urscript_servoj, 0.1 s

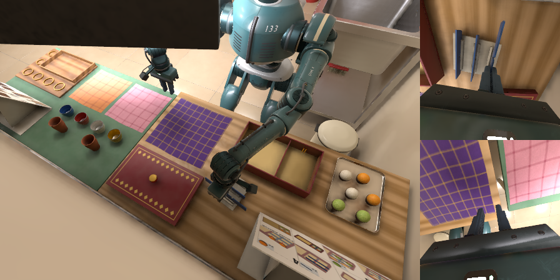R joints 89 65 -82 121 93 -96 56, 382 -265 122, 0 0 -100, 0 -100 0, 26. L joints 85 7 -78 28 77 -91 102, 649 161 70, 1 1 -100, 99 -15 0, 2. Torso joints 302. Base. Camera 860 268 785, -44 -31 -85, -51 86 -5
servoj([1.5494, 1.1336, -1.4317, 2.1109, 1.6239, -1.6786, 0.9802]) # right
rq_move(194) # right
servoj([1.4897, 0.1152, -1.3594, 0.4821, 1.3411, -1.5906, 1.7761]) # left
rq_move(250) # left
set_torso([0.302])
set_base([0.000, 0.000, 0.0000])

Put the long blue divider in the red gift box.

servoj([1.5501, 1.1323, -1.4316, 2.1116, 1.6241, -1.6797, 0.9822]) # right
servoj([1.5245, 0.2224, -1.3285, 0.6707, 1.3524, -1.6853, 1.8289]) # left
rq_move(254) # left
